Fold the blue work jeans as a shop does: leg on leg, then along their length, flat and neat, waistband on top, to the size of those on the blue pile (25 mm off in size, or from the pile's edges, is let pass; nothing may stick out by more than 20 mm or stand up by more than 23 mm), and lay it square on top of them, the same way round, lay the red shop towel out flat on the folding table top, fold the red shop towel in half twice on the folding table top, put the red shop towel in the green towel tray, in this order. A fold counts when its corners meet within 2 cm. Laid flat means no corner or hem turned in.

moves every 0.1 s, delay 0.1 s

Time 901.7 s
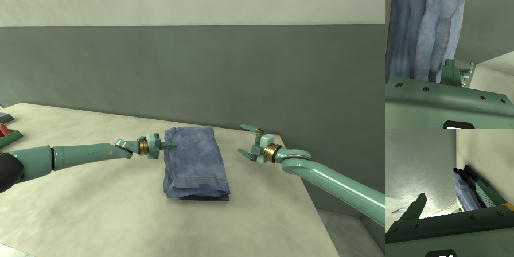C536 R555597361447525581502596472110e626577258 L483602360590524536523403508000e396555288 E500537

L499490500
hold
L500499500
hold
L501499498
L502499490
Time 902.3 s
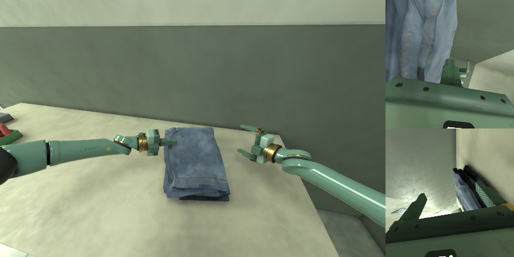C536 R555597361447525581502596472110e626577258 L483599360590524536523403509000e396553288 E500537

L503499482
L504500478
L504501478
L504501477
L503499478
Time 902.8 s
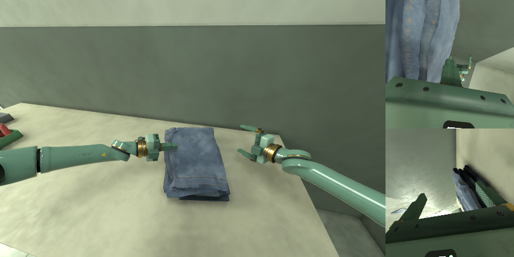C536 R555597361446525581502596472110e626577258 L485599351590524536523403508000e390555283 E500537

L503500478
L505500479
L505501479
L503500481
L502503487
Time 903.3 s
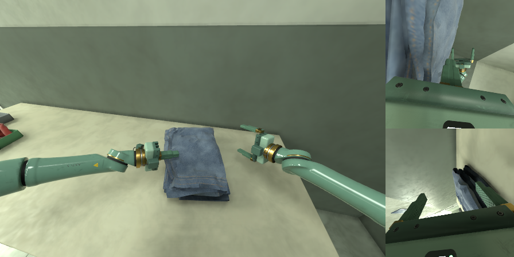C536 R555597361446525581502596472110e626577258 L487599339590524536523403509000e385559278 E500537

L502506495
L501509499
L501509500
L500509499
L499509498
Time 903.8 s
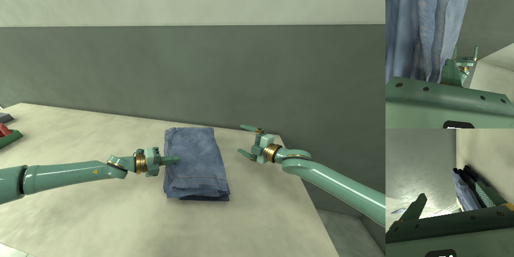C536 R555597361447525581502596472110e626577258 L488603337590524536523403508000e386562277 E500537

L499509499
L500508500
L500509500
L499508499
L499505499
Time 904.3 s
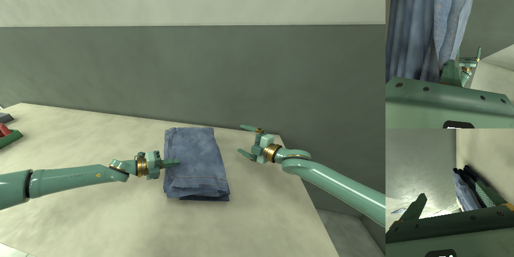C536 R555597361447525581502596472110e626577258 L488608337590524536523403508000e387566276 E500537

hold
L500494500
L500487500
L500483500
L500482500
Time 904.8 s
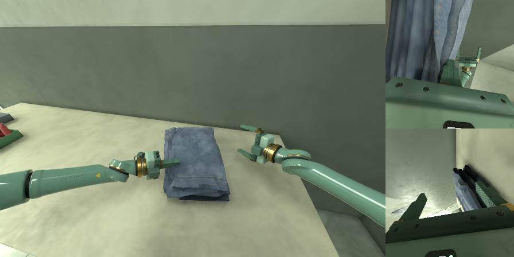C536 R555597361447525581502596472110e626577258 L488605337590524536523403509000e386563277 E500537

L501483500
L500485500
L500490499
L500496499
hold
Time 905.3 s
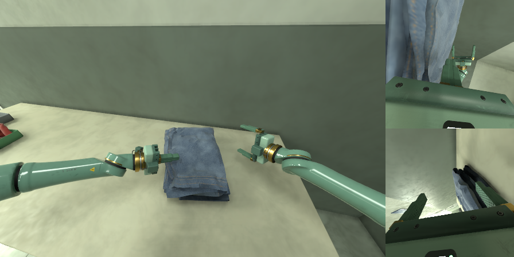C536 R555597361447525581502596472110e626577258 L488599337590524536523403509000e385559277 E500537

L500499500
L498498500
L489494500
L480490500500500500528
L475489501e489480492
L475491502500500500540
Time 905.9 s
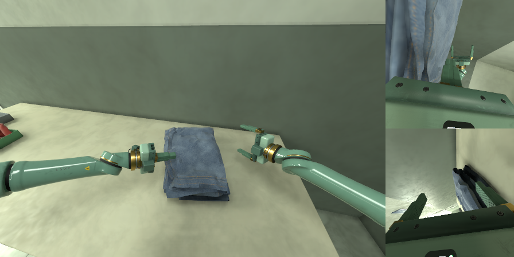C536 R555597361446525581502596472110e626577258 L482596337590524536523403509021e381553274 E500537

L474493504500500500527
L474495504500498500537
L473496506500494500500
L472498507500490500528
L472499507500488500500
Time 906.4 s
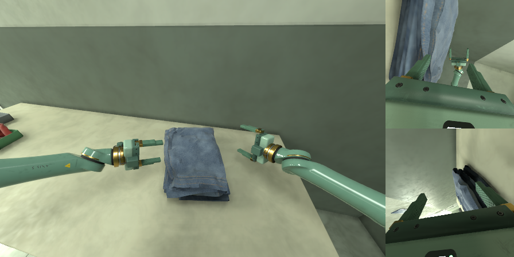C536 R555597361446525581502596472110e626577258 L468593340588524541522403510096e376550267 E500537

L472498507500488500500
L471498508500487500500
L471498508501487500500
L471499509501487500500
L472499509500488500500
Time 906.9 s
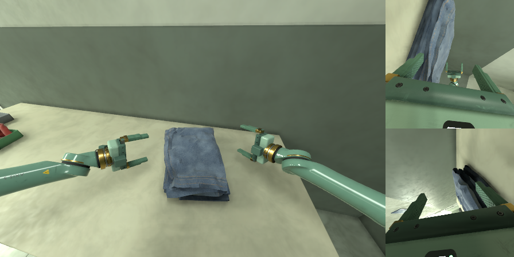C536 R555597361446525581502596472110e626577258 L453592344576524560519403514110e371553256 E500537

L482499506500493500500
hold
hold
hold
hold
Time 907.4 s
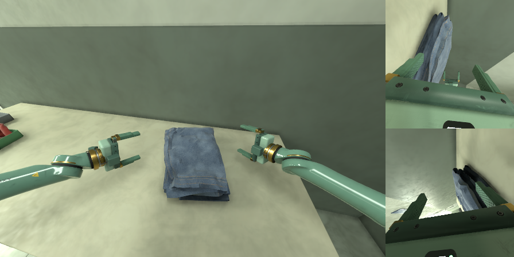C536 R555597361447525581502596472110e626577258 L447592346571524567518403516110e370554254 E500537

hold
R500497499 L499497500
R500492499e501490500 L499490500e500493499
R500484499501500500500e501480501 L499483500e501487497
R500476499e500473500 L499477499e502483496
R500473499e500470500 L500473499e502479496
R500472499e500469500 L500473499e502477497
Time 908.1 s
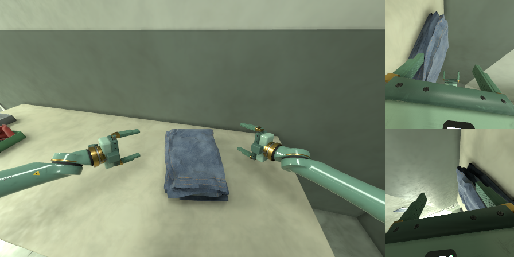C536 R555595364446524581502596473110e626573261 L446590349571524567518403516110e370553255 E500537

R501475499e500471500 L500475500e502478498
R501477500e499473500 L500478500e502480498
R500478500e499473500 L500478500e502480498
R500479500e499474500 L500479499e502480498
R500480499e499475500 L500479499e502480498
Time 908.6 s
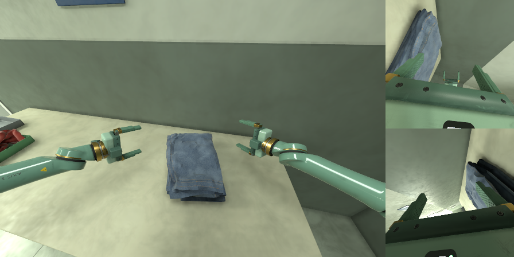C536 R555594368447524581502596473110e626571266 L446590354571524567518403516110e371554258 E500537

R500479500e498476500 L500479500e502481498
R500480500e498476500 L500479500e502481498
R499482499e498476500 L500481500e502482498
R500485499e497478500 L500485500e503485498
R500490500e498484500 L500491500e503491499
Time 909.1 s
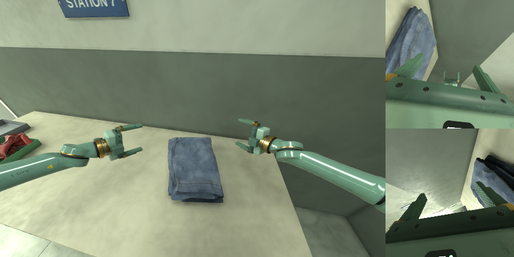C536 R555596372446524581502596473110e625570269 L446591358571524567518403516110e373556261 E500537

R500497500
hold
hold
hold
hold
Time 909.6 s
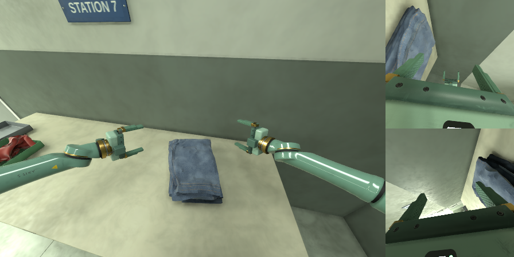C536 R555597373446524581502596472110e624571270 L446592358571524567518403516110e373558261 E500537

hold
B500502500
B500506499
B500509499
B501512499
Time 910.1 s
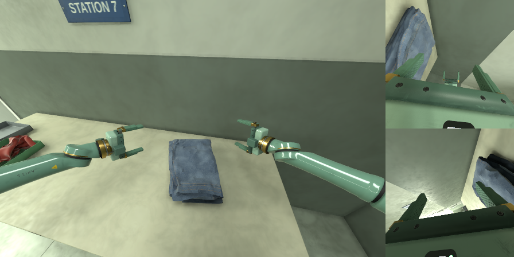C536 R555597373446524581502596472110e623571270 L446592358570524567518403516110e372558261 E500537

B501515498
B501519498
B501522498
B501525497
B501528497
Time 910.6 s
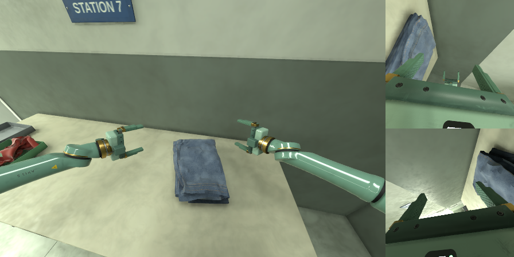C536 R555597373446524581502596472110e623571270 L446592358571524567518403516110e372558262 E500537

B502531497
B502534496
B502537496
B502540496
B502542496
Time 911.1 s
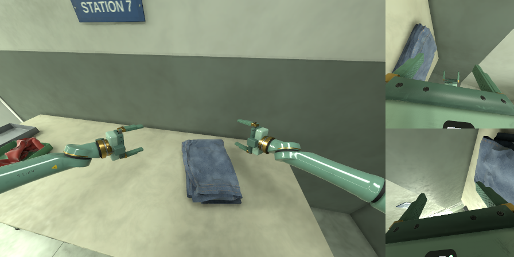C536 R555597373446524581502596472110e622571270 L446592358571524567518403516110e371558262 E500537

B502544495
B502547495
B502549495
B503551494
B503554494
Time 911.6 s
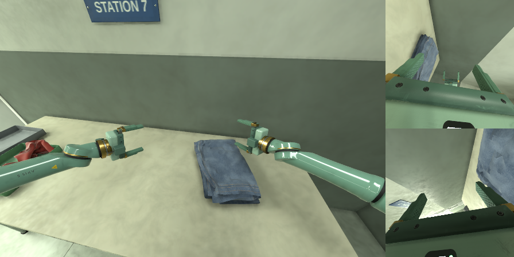C536 R555597373446524581502596472110e622571270 L446592358571524567518403516110e370558262 E500537

B503556494
B503557494
B503558494
B503560494
B503562493
